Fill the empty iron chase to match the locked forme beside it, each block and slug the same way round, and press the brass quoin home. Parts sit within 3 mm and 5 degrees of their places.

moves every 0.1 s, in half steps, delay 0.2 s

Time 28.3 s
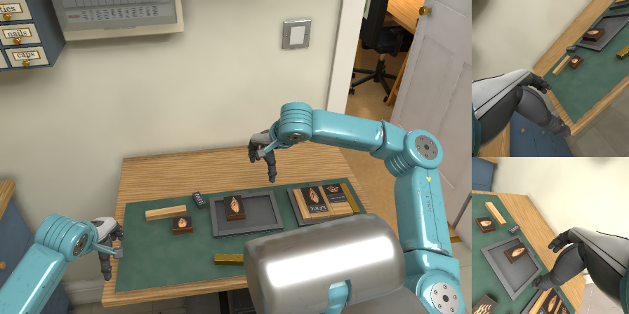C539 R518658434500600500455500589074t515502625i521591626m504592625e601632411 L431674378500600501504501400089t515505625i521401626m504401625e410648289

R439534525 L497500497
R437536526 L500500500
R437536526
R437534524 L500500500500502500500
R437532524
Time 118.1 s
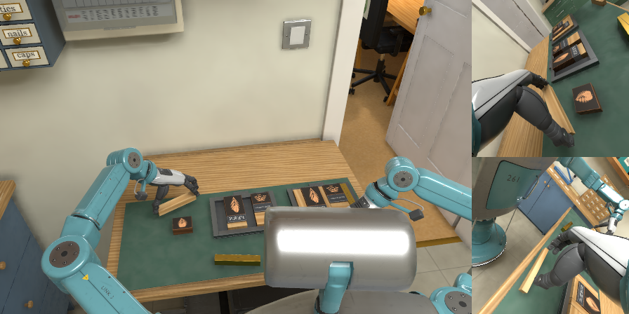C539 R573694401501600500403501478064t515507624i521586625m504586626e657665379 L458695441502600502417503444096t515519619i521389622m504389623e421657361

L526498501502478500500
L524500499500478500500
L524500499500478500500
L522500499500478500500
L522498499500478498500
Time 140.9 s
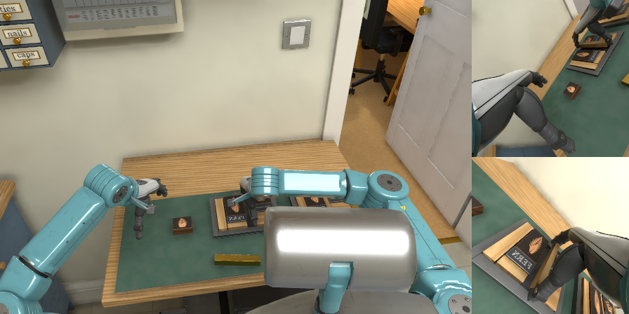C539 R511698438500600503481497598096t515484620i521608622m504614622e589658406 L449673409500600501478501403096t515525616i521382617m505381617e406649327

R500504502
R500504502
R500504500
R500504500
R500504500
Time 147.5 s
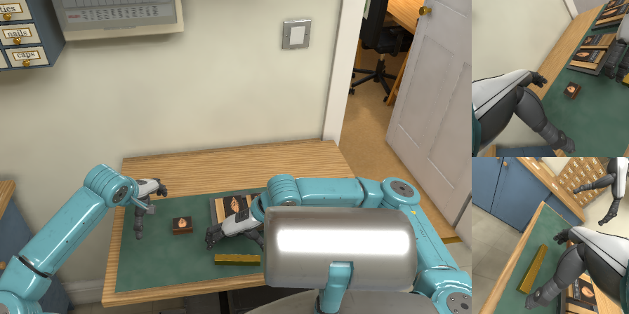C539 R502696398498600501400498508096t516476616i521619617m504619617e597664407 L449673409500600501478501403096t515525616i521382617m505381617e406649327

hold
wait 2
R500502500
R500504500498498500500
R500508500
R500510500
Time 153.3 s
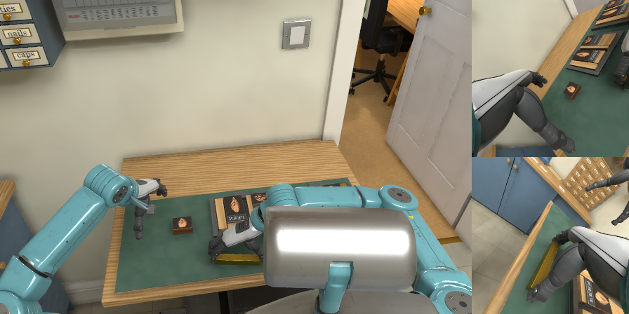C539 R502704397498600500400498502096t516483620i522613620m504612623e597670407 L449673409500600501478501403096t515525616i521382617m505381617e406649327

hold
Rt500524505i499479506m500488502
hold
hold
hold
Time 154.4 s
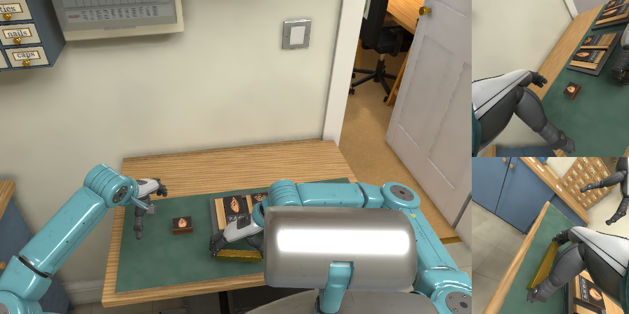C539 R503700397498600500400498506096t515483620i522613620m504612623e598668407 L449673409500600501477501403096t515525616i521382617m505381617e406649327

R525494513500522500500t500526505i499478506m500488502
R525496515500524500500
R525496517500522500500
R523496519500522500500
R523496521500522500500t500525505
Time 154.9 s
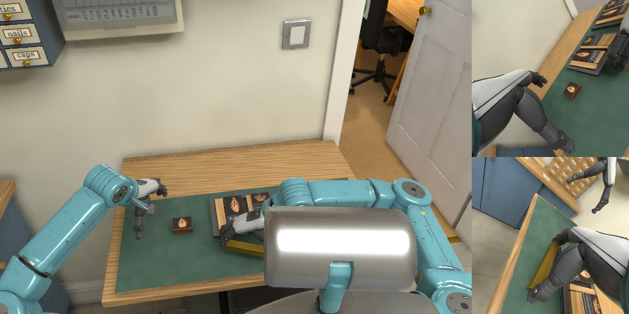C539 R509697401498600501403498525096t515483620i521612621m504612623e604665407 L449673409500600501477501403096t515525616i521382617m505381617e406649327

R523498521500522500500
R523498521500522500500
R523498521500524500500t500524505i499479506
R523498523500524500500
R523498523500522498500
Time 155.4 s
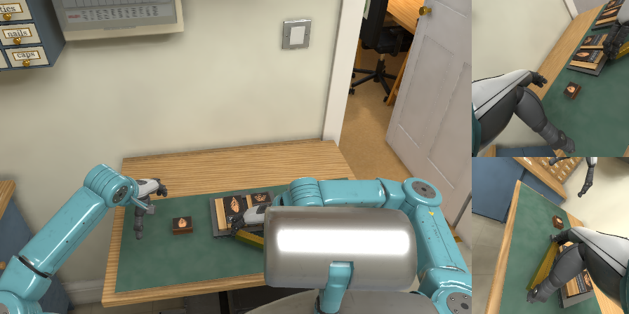C539 R515697406498600501410498544096t515482620i521612621m504611623e609664406 L449673409500600501477501403096t515525616i521382617m505381617e406649327

R521498521500522498500e514490499
R521500521500522500500t500523504i500480505m500489501
R521500523500522500500t500522504
R519498523500522500500
R519498525500522500500t499523505i499479506m500488502
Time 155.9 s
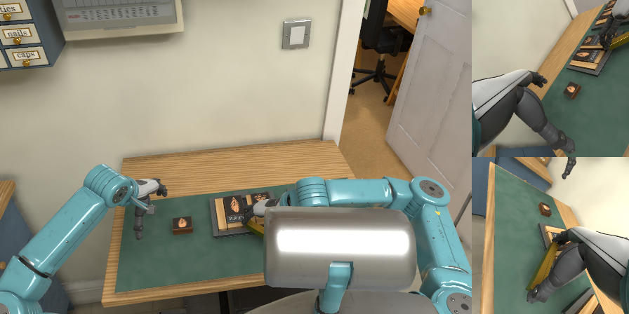C539 R521697412498600501421498562096t515482620i521612621m504611623e613663406 L449673409500600501478501403096t515525616i521382617m505381617e406649327

R519498527502524500500t499525504i499477506m500487502
R521500527500524500500t499526505
R519500527500522500500
R518500531500522500500
R518498533500522498500
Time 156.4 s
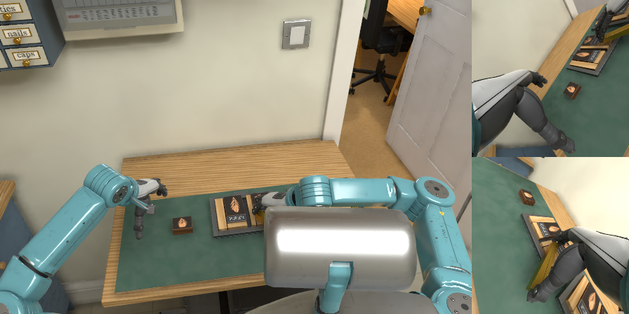C539 R527697419498600501436498577096t515483620i521613621m504612623e616663405 L449673409500600501478501403096t515525616i521382617m505381617e406649327

R518498533500522498500
R516498533502522500500
R512500533502522500500e498492500
R510500534500524500500t500525505i499478506m500488502
R506498532500524500500
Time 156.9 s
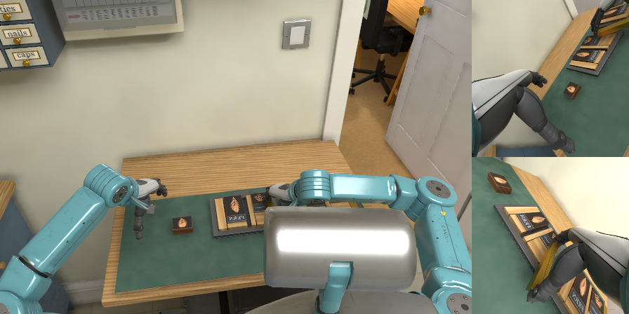C539 R531697428499600502453498588096t515482620i521612621m504611623e616662405 L449673409500600501477501403096t515525616i521382617m505381617e406649327

R504498532500522500500
R500500532500522500500
R496502532500522500500
R492508530500518502500
R493514526500514504500t500524505i499479506
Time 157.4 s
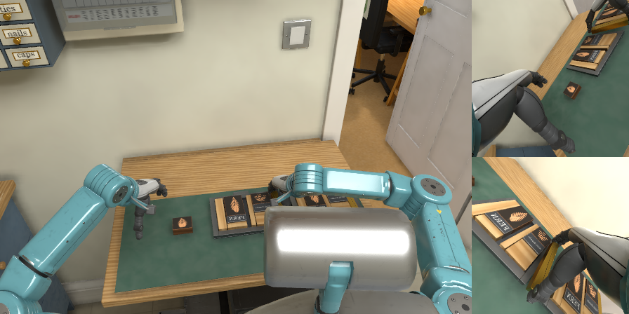C539 R533697437499600501473498596096t515482620i521612621m504611623e613661406 L449673409499600501478501403096t515525616i521382617m505381617e406649327

R495516516500508502500
R498514506
R500508500
R500502498502500500500t500523504i499480505m500489502
hold
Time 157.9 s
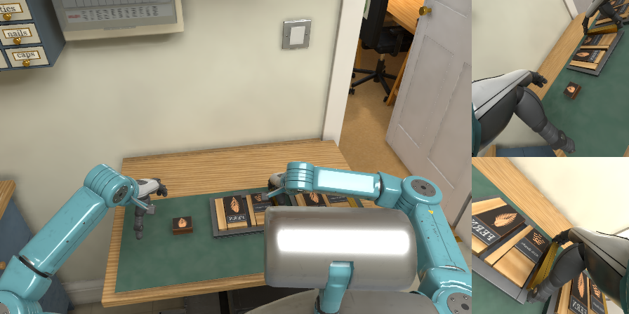C539 R531700442498600501484499599096t515482620i521612621m504611623e609663406 L449673409499600501478501403096t515525616i521382617m505381617e406649327

hold
hold
R498498500t499524505i500478506m501487502
R496500500
R494502498
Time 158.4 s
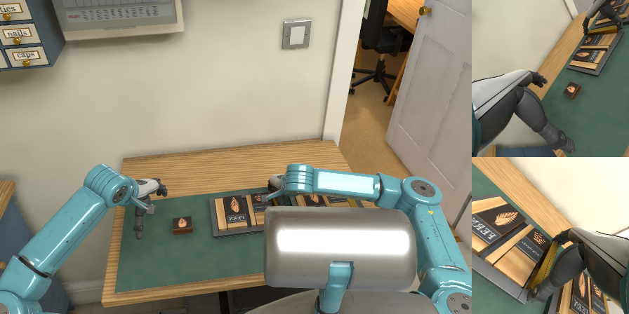C539 R531701442498600502484498599096t516483620i521613620m504612623e609663406 L449673409500600501477501403096t515525616i521382617m505381617e406649327

R494502498500502500500
R496500498
R494500498
R494500498
R494500500
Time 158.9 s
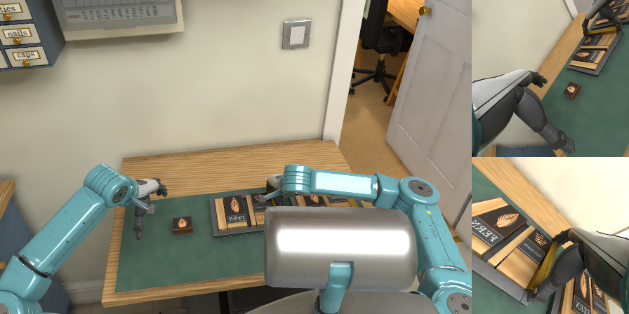C539 R530701442498600502485498599096t515482620i522612621m505611623e608663406 L449673409500600501478501403096t515525616i521382617m505381617e406649327

R494500500t501524505m500488502
R494500498
R494500498
R492500498
R492500498
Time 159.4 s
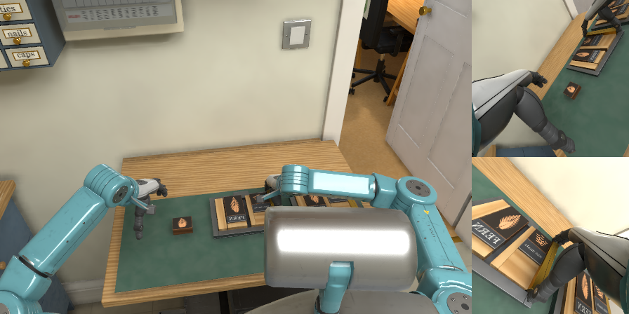C539 R529701442498600502485498599096t515482620i522612621m504611623e606663407 L449673409500600501478501403096t515525616i521382617m505381617e406649327

R494500498
R496500498
R494500500
R494500500
R494500498
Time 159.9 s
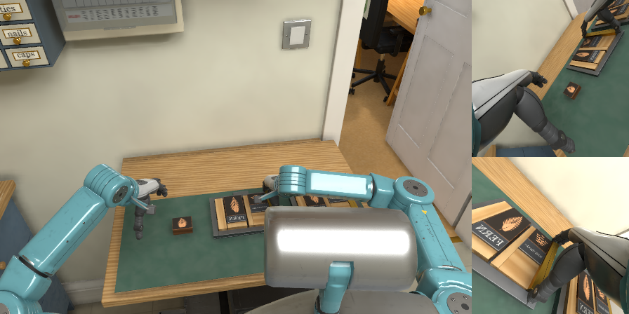C539 R527701441498600502485498599096t515482620i522612621m504611623e605663407 L449673409499600501477501403096t515525616i521382617m505381617e406649327

R496498498
R496498498t502523505i498479506
R496498500
R496498500
R496498500
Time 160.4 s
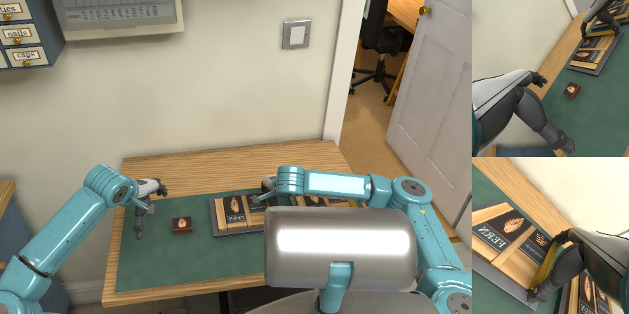C539 R526701441498600502485498599096t515482620i521612621m504611623e604663407 L449673409499600501477501403096t515525616i521382617m505381617e406649327

R496500498i499480505
R496500498t501522504m501489501
R496500500e498494502
R496498500
R496498500t500523505i500479506m501488502
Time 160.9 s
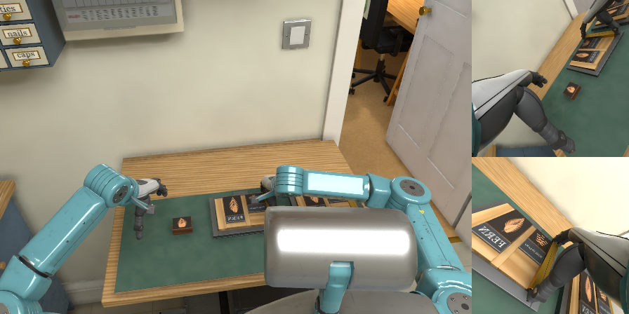C539 R525701441498600502484498599096t516483620i521612621m504611623e603663407 L449673409499600501477501403096t515525616i521382617m505381617e406649327

Rt500524505i500478506
Rt500525505
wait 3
R500498498498500502500
R502498498498500504500t501524504i499479505
R502500500500498506500
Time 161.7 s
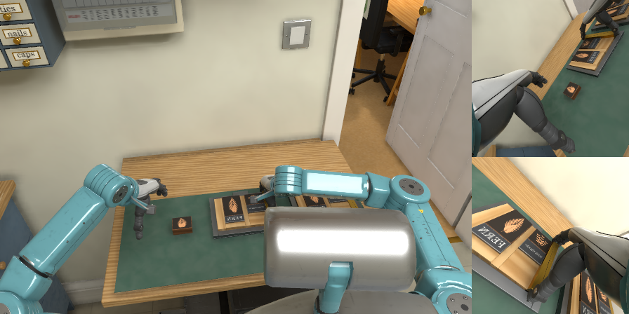C539 R525701441498600502485498599096t515482620i521612621m504611623e603663407 L449673409500600501477501403096t515525616i521382617m505381617e406649327

R504500500500498506500
R504500500498500508500
R504500500498500508500
Rt498523504i499477506m500487502
R502500500
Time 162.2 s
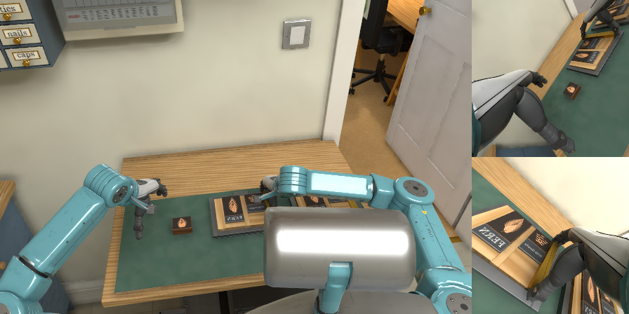C539 R525701441493600501484498599096t516483620i521613620m504612623e606664407 L449673409500600501477501403096t515525616i521382617m505381617e406649327

R500502500
R500504500
R500504500
R500502500
R500502500t498522504m501487502
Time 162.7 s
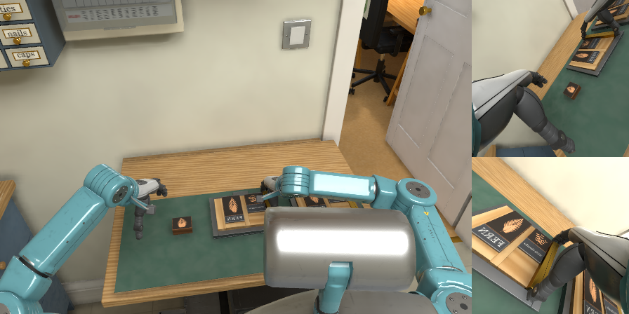C539 R526702441491600501484498599096t516483620i521613620m504612623e607665407 L449673409500600501478501403096t515525616i521382617m505381617e406649327

R500502500
R500502500
R500502500
R500504500
R500506500
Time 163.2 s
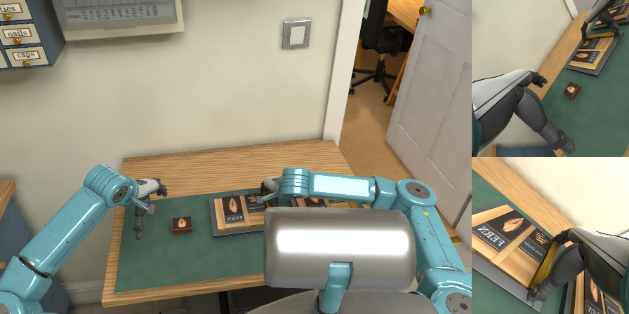C539 R526703441491600501484498599096t516483620i521613620m504612623e607665407 L449673409500600501478501403096t515525616i521382617m505381617e406649327

R500498500500500500500
R500498500498500500500
hold
hold
hold
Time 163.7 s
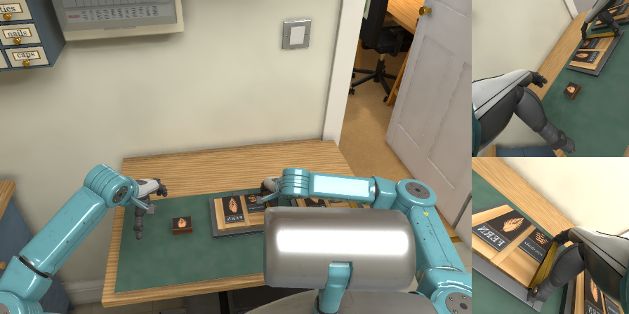C539 R526703441491600501484497599096t515483620i521613620m504612623e607666407 L449673409500600501478501403096t515525616i521382617m505381617e406649327

hold
R500500500t498518504i500481506m500489502
Rt499507502i500492503m500495501
Rt501500500i500501500m500501500
Rt501499499i500501499m500501499
Rt500499499i500502498m500502498
R500500500t500498498i500502498m500502498
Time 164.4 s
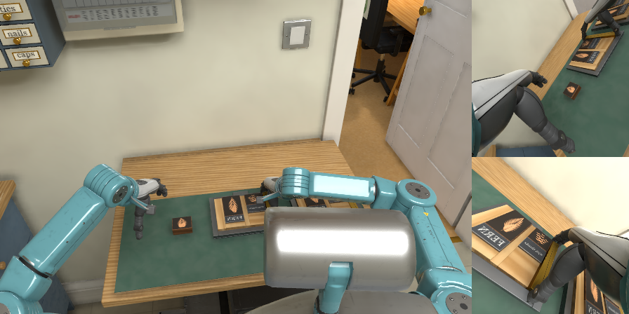C539 R526703441491600501484498599096t515482620i522614620m504613623e607666407 L449673409500600501477501403096t515525616i521382617m505381617e406649327

Rt499497498i500505497m500505497
Rt499495497m500505496
Rt497496498i499502498m500503497
Rt500497499m500501499
hold
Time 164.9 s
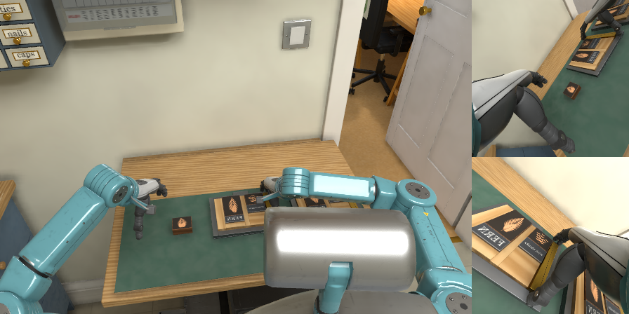C539 R526703441491600501484498599096t515478617i522618617m504618619e607666407 L449673409500600501478501403096t515525616i521382617m505381617e406649327

hold
R500492500
R500484500
R500474500
R500470500502500500500
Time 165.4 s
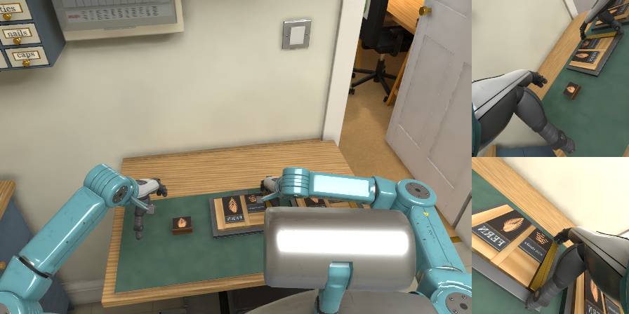C539 R526702441491600501484498599096t515475616i521618616m504619618e607665407 L449673409500600501478501403096t515525616i521382617m505381617e406649327

R500468498510500501500
R502472496516502503500
R502476496520502505500
R504478498520500503500
R504480498520500503500
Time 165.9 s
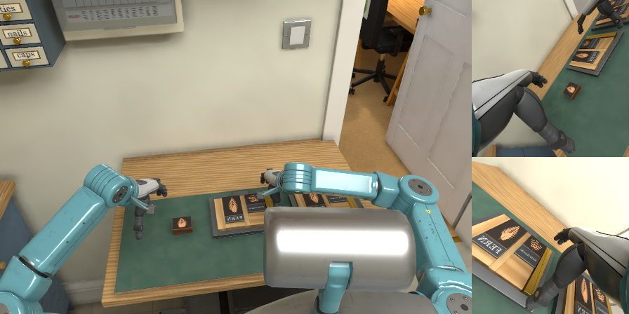C539 R526695441490599507484491598096t515475616i521619616m504619618e607662407 L449673409500600501477501403096t515525616i521382617m505381617e406649327

R504484498520502503500
R502492498516500503500
R502496498512500501500
hold
hold
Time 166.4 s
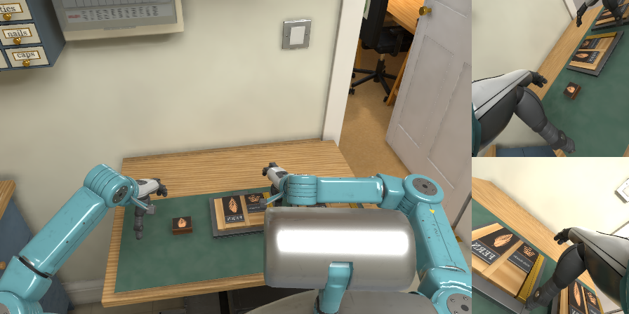C539 R526690441487596525485473595096t515475616i521619616m504619618e610662406 L449673409500600501477501403096t515525616i521382617m505381617e406649327

hold
Rt505503501i501501500
Rt534524505i502508496m500505499
Rt558555497i503511494m500516497
Rt557582478i504516488m500525491
Rt524593460i504517485m500527485
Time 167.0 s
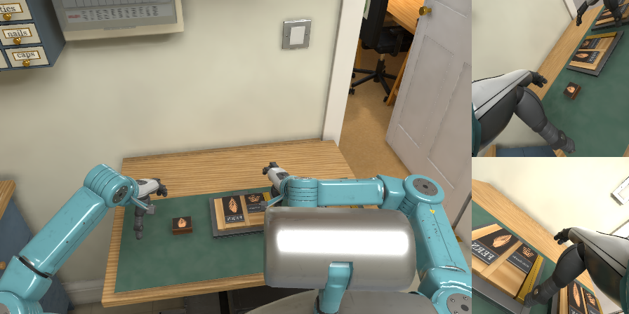C539 R527690441487595527486471595096t525480619i522621615m504620617e610662406 L449673409500600501478501403096t515525616i521382617m505381617e406649327

Rt484579460
Rt474547475i501507493
Rt483518492i499499502m500501500
Rt494497504i493477519m500481515
Rt493480513i491445530m500427521
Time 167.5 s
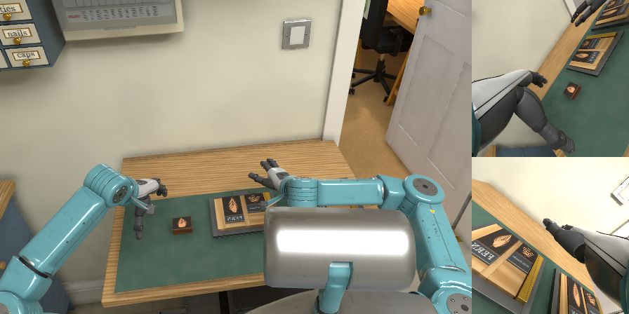C539 R526690441486595527486471595035t566597577i526643598m504653602e610662406 L449673409500600501477501403096t515525616i521382617m505381617e406649327

Rt483466513i492419522m501399487
Rt471458503i497434508m502419458
Rt471464494m502464457
Rt480476493
Rt490490495i500496499m500498493
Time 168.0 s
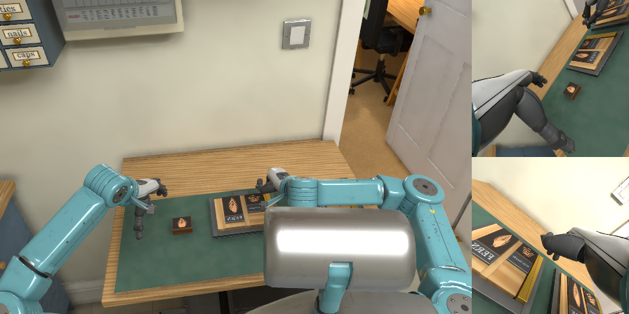C539 R527690441487595527486471595000t543570589i516565628m505551599e610662406 L449673409500600501477501403096t515525616i521382617m505381617e406649327

Rt497497499i500497499m500500495
R500502500t497497499i500496499
R500506500t498497499i501496499
R500510498
R502512498
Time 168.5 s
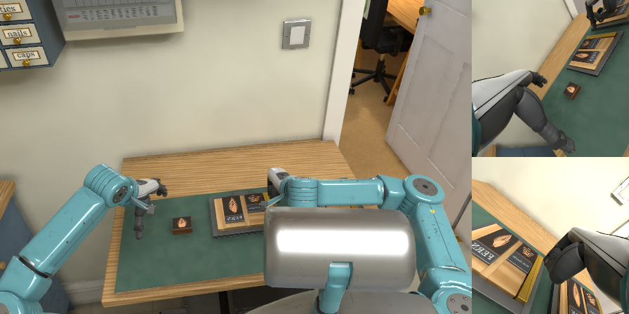C539 R527690441487595527486471595000t523547581i517551625m506544575e610662406 L449673409500600501477501403096t515525616i521382617m505381617e406649327

R502512498e504500500
R500512498
R500512498
R500512498
R500512498
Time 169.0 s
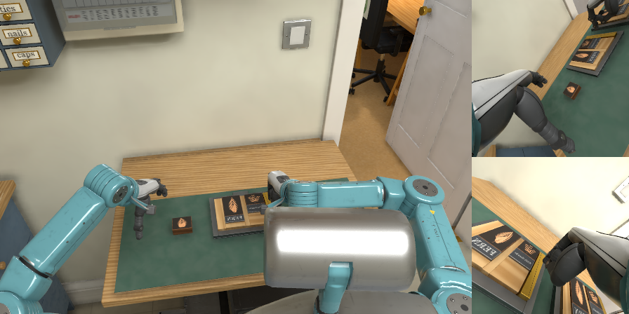C539 R527693440487595527486471595000t521544580i518548625m506544575e610663406 L449673409500600501477501403096t515525616i521382617m505381617e406649327

R500512498
R500512498
R502512500
R500512498
R500510498
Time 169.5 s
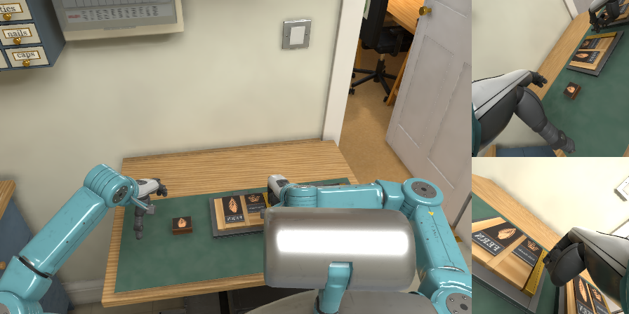C539 R527696440487595527486471595000t521544580i518548625m506544575e610665406 L449673409500600501478501403096t515525616i521382617m505381617e406649327

R500508498
R502506500
R500504500
R500504500
hold
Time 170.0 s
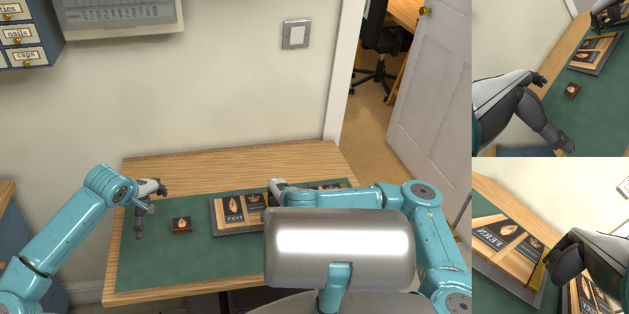C539 R527698440487595527486471595000t521544580i518548625m506544575e611666406 L449673409500600501477501403096t515525616i521382617m505381617e406649327

R500504500
hold
R500504500
hold
R500504500
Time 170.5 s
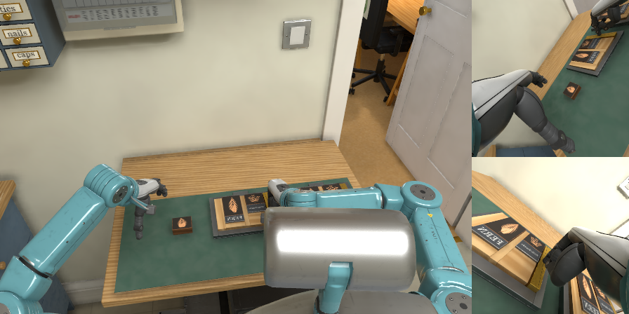C539 R527699440487595527486471595000t521544580i518548625m506544575e611667406 L449673409500600501477501403096t515525616i521382617m505381617e406649327

R500504500i500499500
R500506500
hold
R500508500i499500500
hold
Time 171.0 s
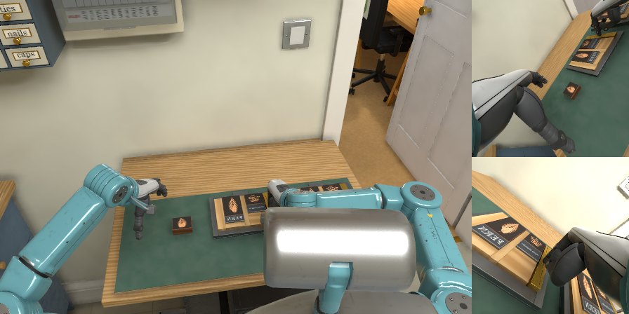C539 R527700440486595528486471594000t521544580i518547624m506544575e611667406 L449673409500600501477501403096t515525616i521382617m505381617e406649327

R500508500
R502510500
R500512500
hold
R502514502
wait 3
R500516500
Ri500501500
R500518500
hold
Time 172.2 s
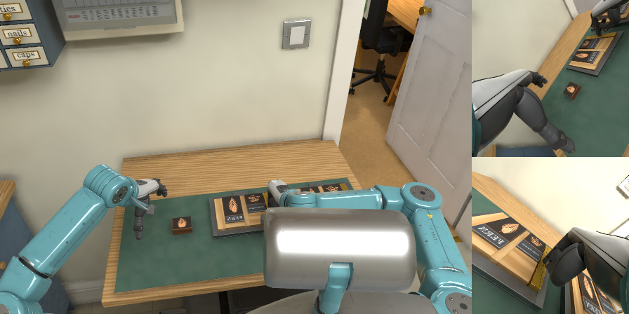C539 R527700440486595528486470594000t521544580i517547624m506544575e611668406 L449673408500600501478501403096t515525616i521382617m505381617e406649327

R500518500
R500520500i499501500
hold
R500522500
R500524500
hold
R500526500
hold
R500528500i499502501
hold
Ri499503501
R500530500i499504501
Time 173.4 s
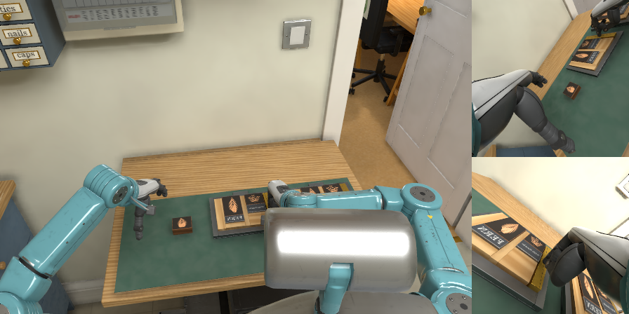C539 R527700440485595529486469594000t521544580i517547624m506544575e611668406 L449673408499600501477501403096t515525616i521382617m505381617e406649327

hold
Ri499504501
R500528502
R500522502
R500514502e500496500
R500498502
R500482500
R500462502494500496500i499506501
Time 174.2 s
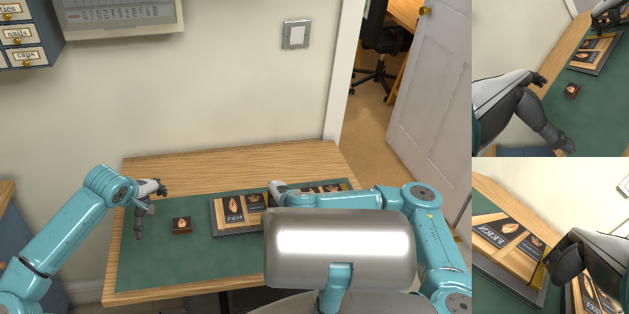C539 R527700439486595528486470594000t521544580i517547624m506544575e611668406 L449673408500600501478501403096t515525616i521382617m505381617e406649327

R500452500488500495500i499503501
R502450496484500491500i500501500
R506450492481500489500i500499500
R509452488479500489500e490456499
R511454483479500489500
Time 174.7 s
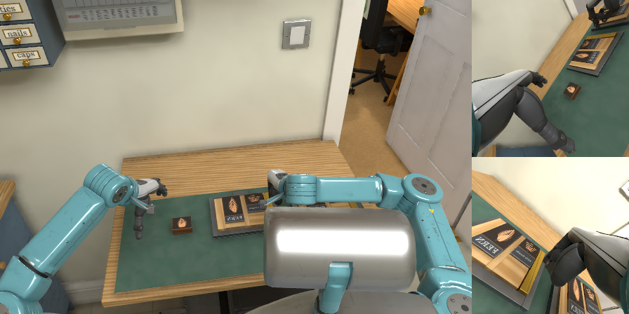C539 R527690439491598519485480597000t521544580i517549625m506544575e609661406 L449673409499600501478501403096t515525616i521382617m505381617e406649327

R513458481482500491500
R513464481484498493500
R511474485486500493500
R509482488490500495500
R504490494
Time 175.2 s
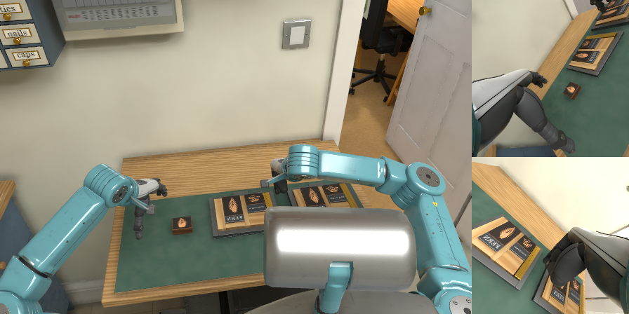C539 R531679434499600502483498599000t521544580i517548625m506544575e607652406 L449673409499600501477501403096t515525616i521382617m505381617e406649327

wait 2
R500502500
hold
Rt500500502i500502501
Rt499500513i499515504m500500509
Rt497485535i500533504m499512532
Rt495458541i502543501m498541547
